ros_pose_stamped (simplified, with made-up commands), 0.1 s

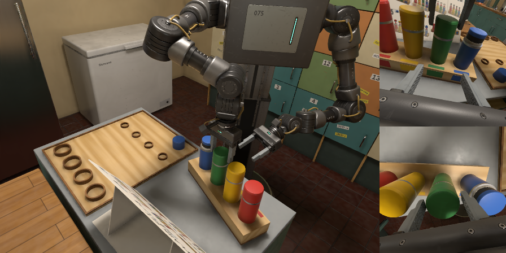R 477 -157 952, 0 0 -100, -66 -75 0, 70. L 390 -48 901, 51 -77 -37, -83 -56 0, 75. Base. Camera 1185 -211 1550, -82 -7 -57, -11 99 3
right_pose: {position: {x: 0.4768, y: -0.1566, z: 0.9523}, orientation: {x: -0.936, y: 0.351, z: 0.000, w: 0.001}}
right_gripper: {position: 0.0701}
left_pose: {position: {x: 0.3895, y: -0.0483, z: 0.9013}, orientation: {x: 0.731, y: -0.389, z: 0.493, w: 0.265}}
left_gripper: {position: 0.0746}
base: {forward: 0.0000, left: 0.0000, turn_left: 0.000}

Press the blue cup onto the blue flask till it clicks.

right_pose: {position: {x: 0.4760, y: -0.1566, z: 0.9602}, orientation: {x: -0.936, y: 0.352, z: 0.001, w: 0.001}}
left_pose: {position: {x: 0.3895, y: -0.0485, z: 0.9009}, orientation: {x: 0.731, y: -0.389, z: 0.493, w: 0.265}}
base: {forward: -0.0001, left: -0.0002, turn_left: 0.000}
